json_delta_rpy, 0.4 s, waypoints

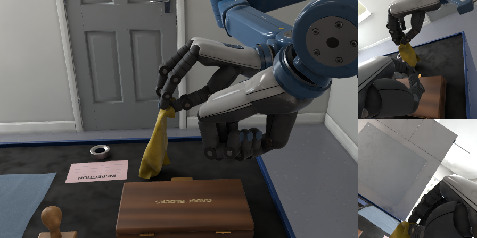R 706 155 156, 71 12 -70, 70 5 72, 0, tips 22 62 174, 31 80 178, 5 76 176, -17 74 172, -39 76 155. L 588 382 131, -1 1 -100, -57 82 1, 0, tips 47 -111 134, 41 -156 172, 8 -57 90, -14 -54 83, -31 -53 77. Camera 702 853 453, -1 -90 -43, -100 3 -2

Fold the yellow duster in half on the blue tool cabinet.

{"right": {"position": {"x": -34.1, "y": -2.8, "z": -27.8}, "rotation": {"roll": -0.5, "pitch": 3.9, "yaw": 0.1}, "thumb": {"thumb_x": 1.1, "thumb_y": 14.9, "thumb_z": -5.9}, "index": {"index_x": -1.4, "index_y": -13.9, "index_z": -5.0}, "middle": {"middle_x": 0.3, "middle_y": -3.3, "middle_z": -1.6}, "little": {"little_x": 0.1, "little_y": 0.0, "little_z": 0.0}}, "left": {"position": {"x": 0.2, "y": -0.8, "z": 0.1}, "thumb": {"thumb_x": 0.0, "thumb_y": 0.0, "thumb_z": -0.1}, "index": {"index_x": -0.1, "index_y": 0.8, "index_z": 0.4}, "middle": {"middle_x": 0.0, "middle_y": 0.0, "middle_z": -0.1}, "ring": {"ring_x": 0.5, "ring_y": -0.3, "ring_z": -0.2}, "little": {"little_x": -0.2, "little_y": 0.0, "little_z": -0.1}}}
